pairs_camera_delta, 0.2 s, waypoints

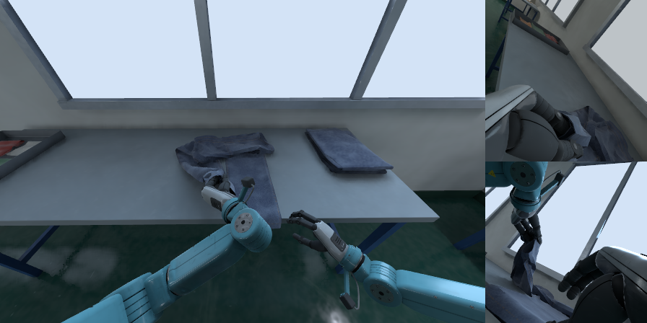R 161 209 505, -65 9 76, -30 -94 -15, 41, tips 15 19 124, 21 75 126, 4 75 126. L -67 52 516, 10 -43 90, 98 -9 -15, 0, tips 16 -39 125, 21 -52 126, 6 -48 126. Base. Head 0 40. Camera 537, 0 -77 -64

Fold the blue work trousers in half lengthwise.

R: position x=-26 y=+0 z=+0 rotation rx=+0.1 ry=+0.0 rz=+0.5 grip=-1 thumb thumb_x=+0 thumb_y=+0 thumb_z=+0 index index_x=+0 index_y=-1 index_z=+0 middle middle_x=+0 middle_y=+0 middle_z=+0 | L: position x=+0 y=+0 z=-1 rotation rx=+0.1 ry=+0.3 rz=-0.3 thumb thumb_x=+3 thumb_y=-32 thumb_z=-15 index index_x=-3 index_y=+22 index_z=-11 middle middle_x=-1 middle_y=+11 middle_z=-7 | base forward=+1 left=-25 turn_left=+0.0 | head pan=+0.6 tilt=+0.0
